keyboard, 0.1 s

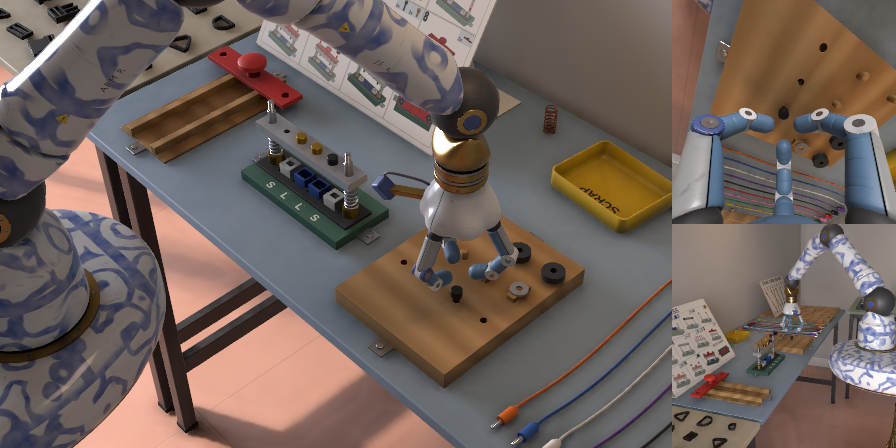R 105 915 911, 1 100 0, 75 -1 66, 25, tips 0 -21 132, 18 10 132, -18 11 132. Base. Camera 988, -3 67 74, 100 5 0

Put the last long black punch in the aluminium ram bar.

> f7
